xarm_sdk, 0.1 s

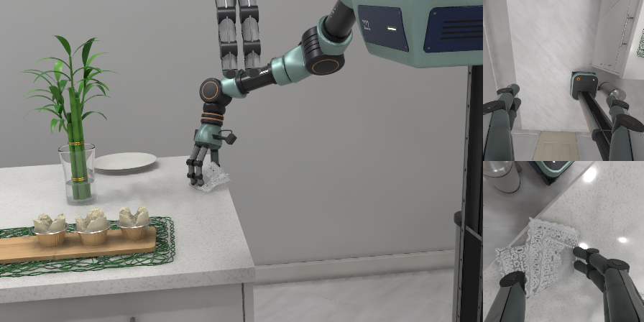R 409 -586 930, 22 27 -94, 60 72 34, 21, tips 0 -16 143, 12 22 146, -12 23 146. L 411 362 1343, 0 0 -100, 0 -100 0, 126, tips 0 75 145, 12 -74 147, -12 -74 147. Camera 485 1097 1415, -10 -96 -25, -99 12 -4
right.set_servo_cartesian([408.8, -586.3, 930.0, 159.8, -0.1, 140.6])
right.set_gripper_position(144)
right.move_thumb(0.0, -15.6, 143.5)
right.move_index(11.5, 22.3, 146.5)
right.move_middle(-11.5, 23.3, 146.3)
left.set_servo_cartesian([410.7, 362.0, 1343.3, -180.0, 0.1, 0.0])
left.set_gripper_position(850)
left.move_thumb(0.0, 75.1, 145.4)
left.move_index(11.5, -74.1, 146.5)
left.move_middle(-11.5, -74.1, 146.5)

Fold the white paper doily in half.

right.set_servo_cartesian([406.9, -587.7, 925.7, 167.9, 0.4, 140.1])
right.set_gripper_position(156)
right.move_thumb(0.0, -17.6, 144.5)
right.move_index(11.5, 20.9, 146.4)
right.move_middle(-11.5, 22.3, 146.3)
left.set_servo_cartesian([411.2, 361.3, 1343.2, -180.0, 0.2, 0.0])
